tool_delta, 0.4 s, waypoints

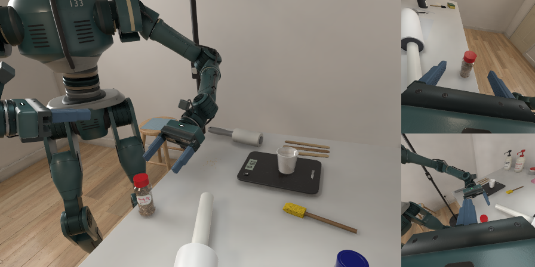R -258 191 528, 73 26 63, 65 0 -76, 0. L -128 360 601, -57 42 -70, -77 0 63, 97. Camera 478, -3 43 90, 100 8 0

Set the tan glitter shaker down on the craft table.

R500500500499500501500 L508501492499500500505
